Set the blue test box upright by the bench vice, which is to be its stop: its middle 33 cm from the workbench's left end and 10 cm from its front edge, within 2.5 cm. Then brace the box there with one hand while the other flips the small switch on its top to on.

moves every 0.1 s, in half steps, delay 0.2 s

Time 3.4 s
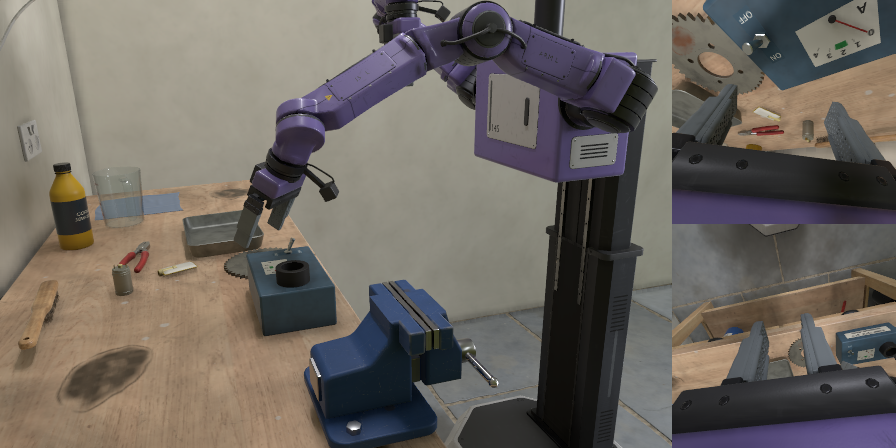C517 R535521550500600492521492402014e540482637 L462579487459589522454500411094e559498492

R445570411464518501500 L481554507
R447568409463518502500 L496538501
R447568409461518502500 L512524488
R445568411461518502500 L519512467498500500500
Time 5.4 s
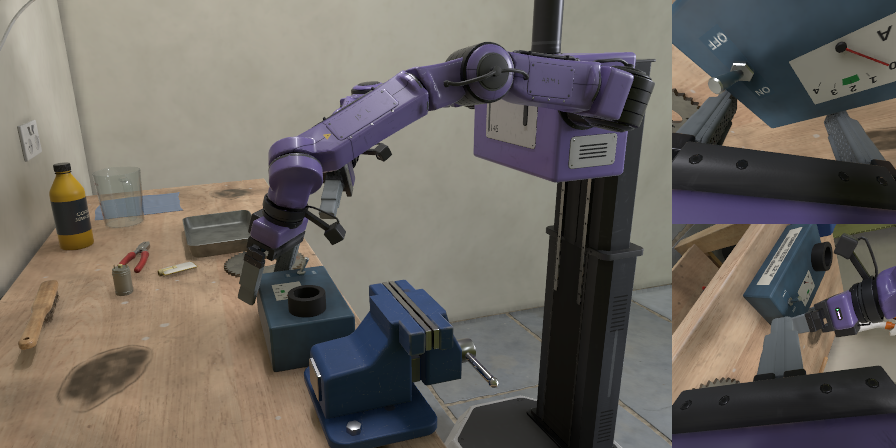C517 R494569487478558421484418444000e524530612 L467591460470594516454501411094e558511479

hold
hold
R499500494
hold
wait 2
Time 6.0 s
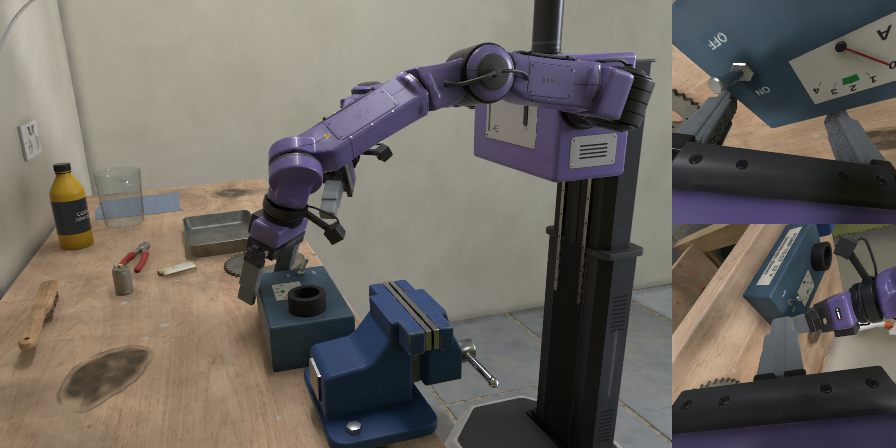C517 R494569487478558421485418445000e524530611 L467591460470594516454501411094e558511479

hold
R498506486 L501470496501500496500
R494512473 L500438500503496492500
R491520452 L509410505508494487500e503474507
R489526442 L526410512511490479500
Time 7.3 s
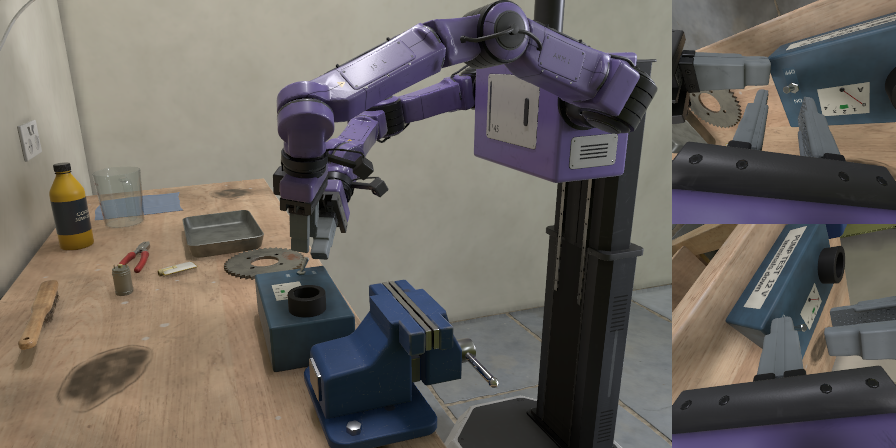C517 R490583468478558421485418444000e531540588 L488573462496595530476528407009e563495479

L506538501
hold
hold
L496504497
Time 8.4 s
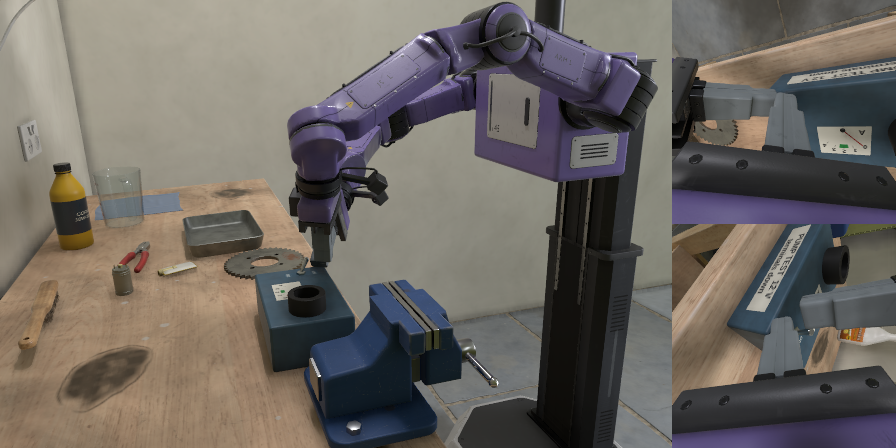C517 R490584467478556420485417446000e532541588 L492580463499595531479530407000e563497478

hold
hold
L489502494
L479502493
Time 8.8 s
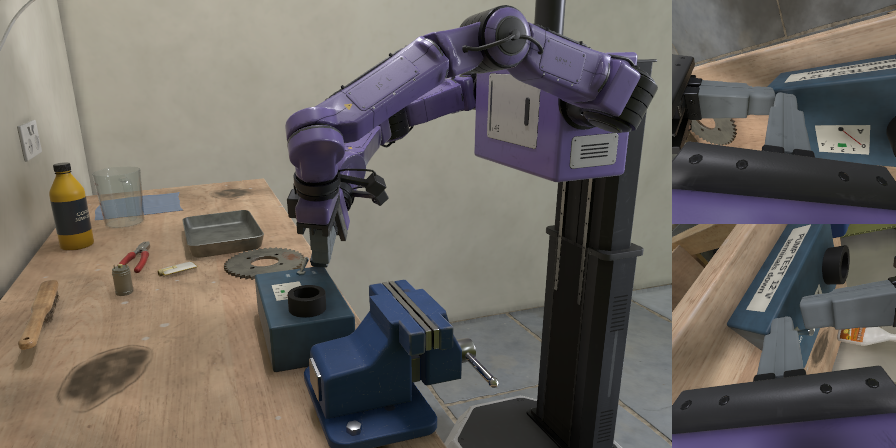C517 R490584467478556420485417446000e532541588 L492581462499595531479530407000e562498477

L471502492
L469504491
L469504491502502500500
L473504492
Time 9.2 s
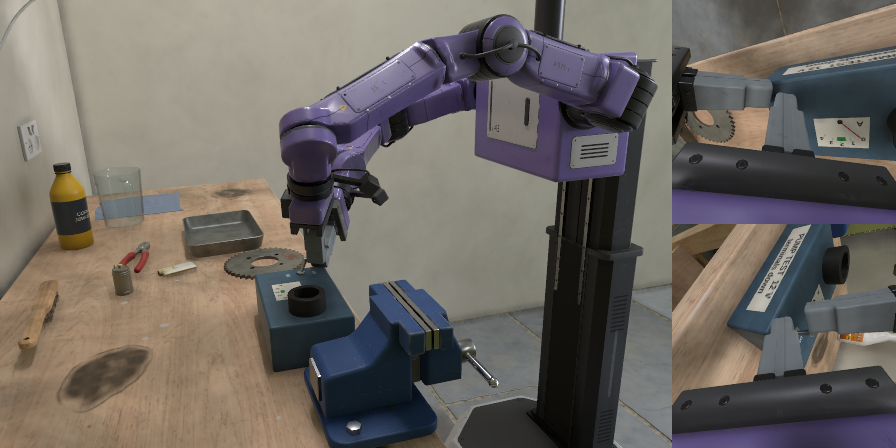C517 R490584467478556420485417446000e532541588 L488581461500595531479530407000e561503476

hold
hold
hold
hold
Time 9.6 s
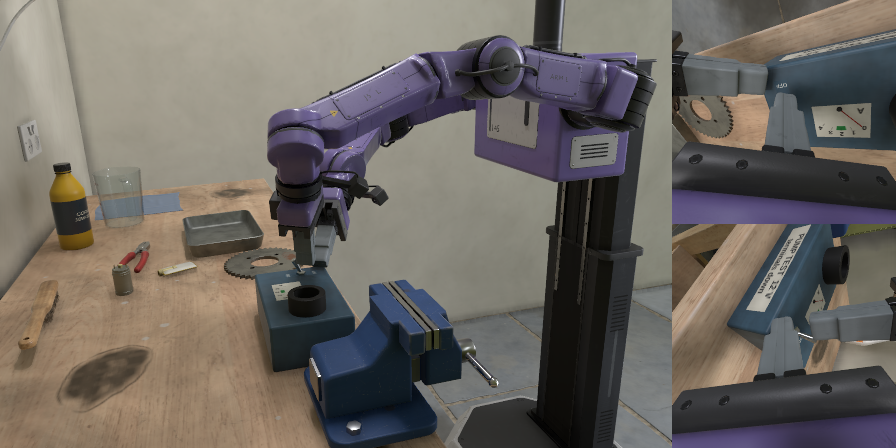C517 R490584467478556420485417446000e532541588 L485581461500595532478531408000e560509475

hold
R499498506 L498482498
R504476517 L503458496
R511452544e470470564 L511428492
R521430574 L522412489498500500540
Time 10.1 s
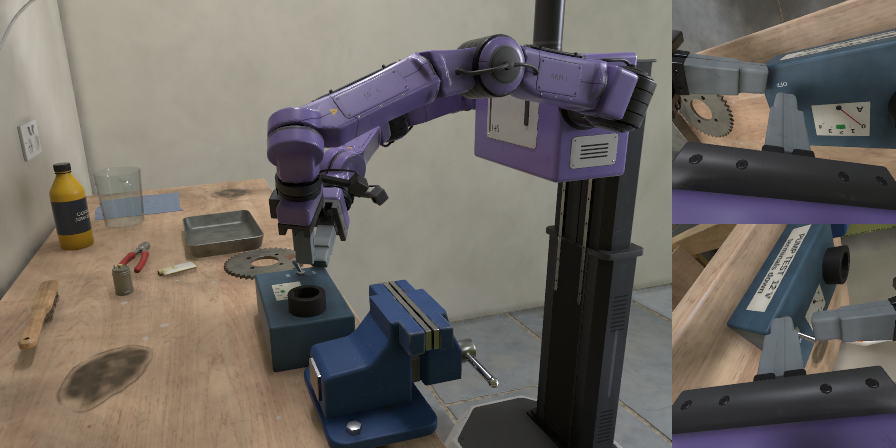C517 R490584468478557421485418445000e531539589 L485578460500595532478531408000e560506475

R528428593 L531406482498500500540
R530434598500500500540 L532412475500500500540
R527446587500500500540 L529424468500500498540
R521456574500500498540 L525436469500500498538
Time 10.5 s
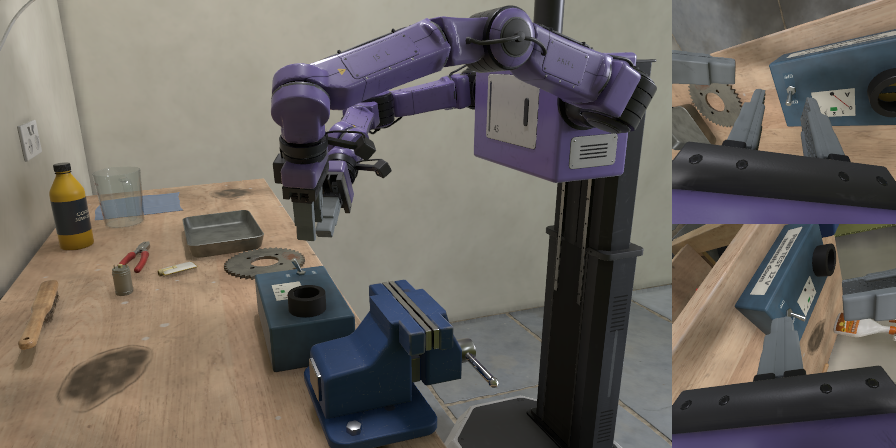C517 R494572482477557421485418445003e524532607 L490562457500595531478530407056e565495474

R515472547500500498540 L517460482
R508486526500498498540 L509480493
R503496509500498500521
hold
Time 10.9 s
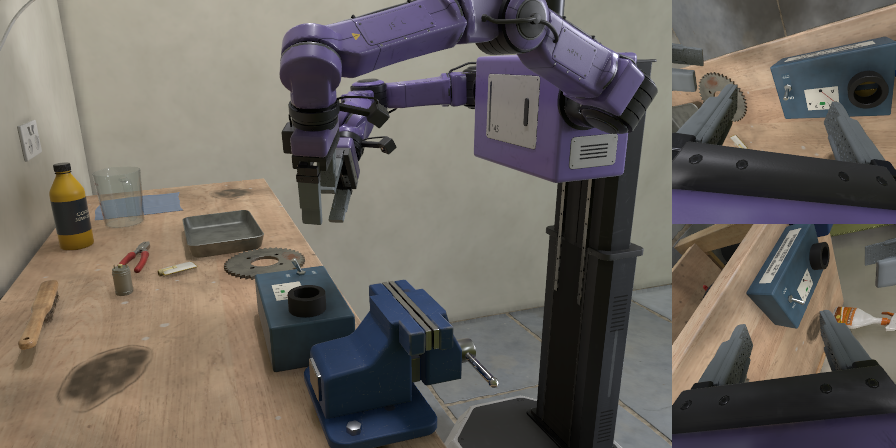C517 R497566492477557421484418445083e523529618 L493554454500595531478531407094e568491473

R500500498
hold
hold
hold
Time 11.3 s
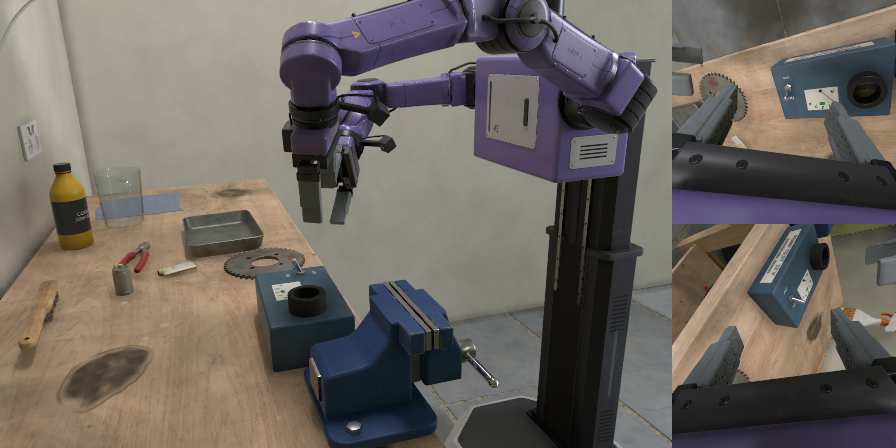C517 R497566492478557421485418445094e523528618 L493554453500595531478531407094e568491472

hold
hold
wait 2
R500500502 L504498503e501494508
L506496503e501490508
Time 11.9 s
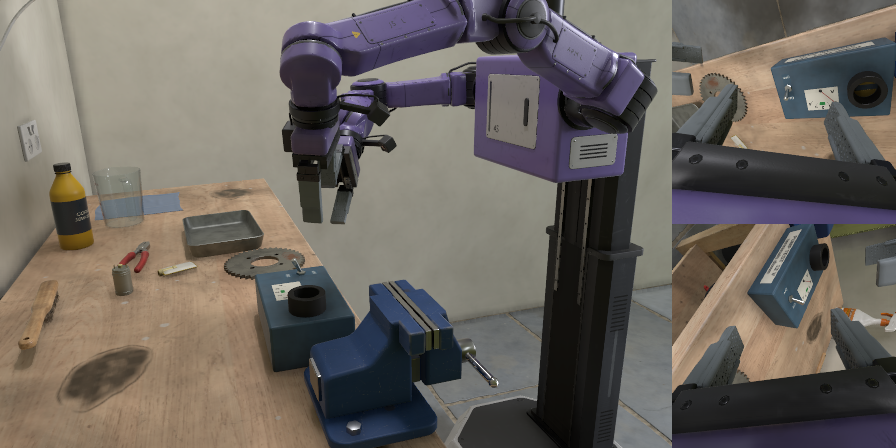C517 R497566492478557421485418445094e523528618 L493554453500595531478531407094e568491472

Le501492506
R502500502
hold
hold
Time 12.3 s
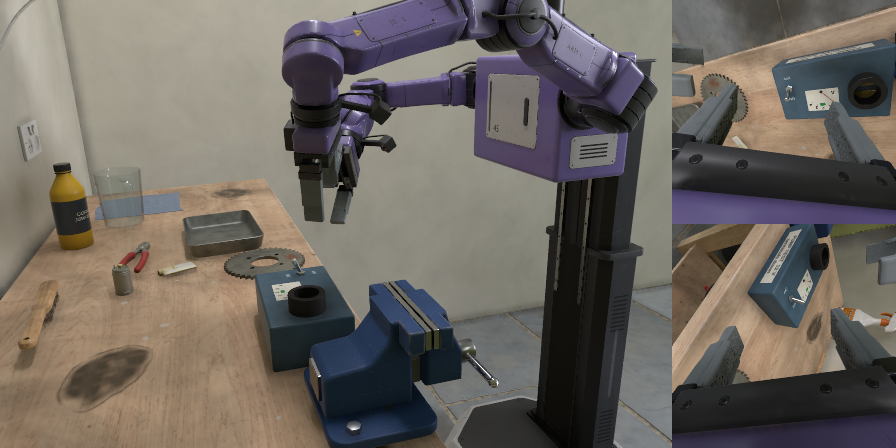C517 R497566493478557421485418445094e523528619 L493553454500595531478531407094e568490474

hold
hold
hold
hold
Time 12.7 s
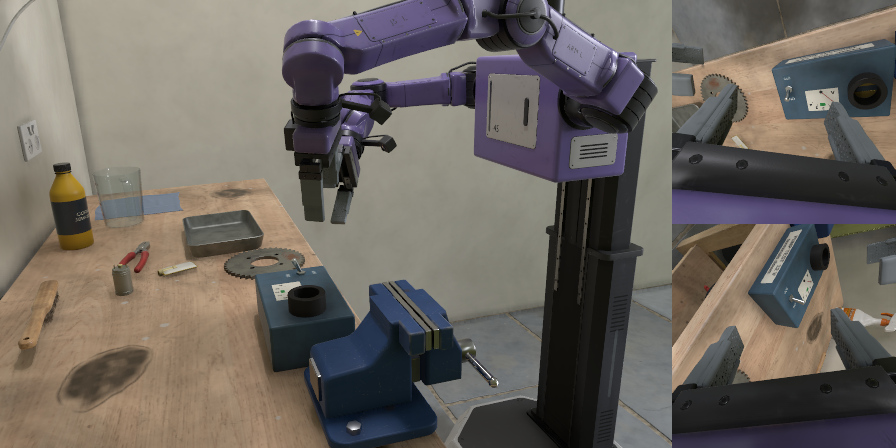C517 R497566493478557421485418445094e523528619 L493553454500595531478531407094e568490474

hold
hold
hold
hold
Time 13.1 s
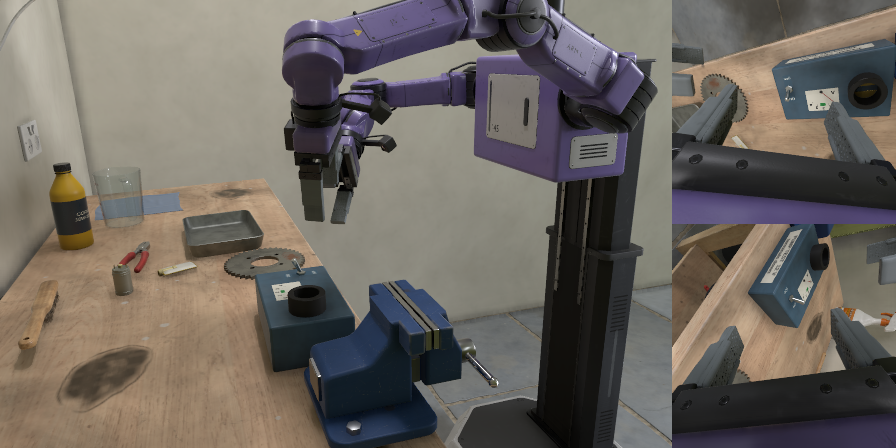C517 R497566493478557421485418445094e523528619 L493553454500595531478531407094e568490474

done
